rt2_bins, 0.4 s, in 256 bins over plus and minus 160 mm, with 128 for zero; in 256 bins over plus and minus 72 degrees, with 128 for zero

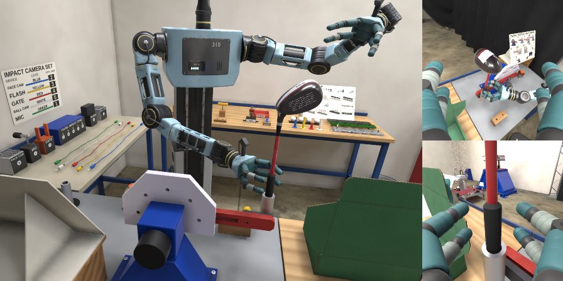R 625 58 1108, 94 35 0, 35 -94 -1, 55, tips 19 -35 131, 19 36 131, -19 35 131, -19 -35 131. L 542 305 1487, 39 -87 -30, -87 -45 20, 112, tips 18 66 131, 19 -66 131, -19 -66 131, -19 66 131. Base. Camera 1215 -306 1513, -88 28 -39, 28 96 4

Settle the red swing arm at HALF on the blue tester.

0 96 117 132 129 128 128 130 128 128 128 128 128 128 128 128 128 128 128 128 128 128 128 128 128 128 0 128 128 128 128 128 128 128 128 128 128 128 128 128 128 128
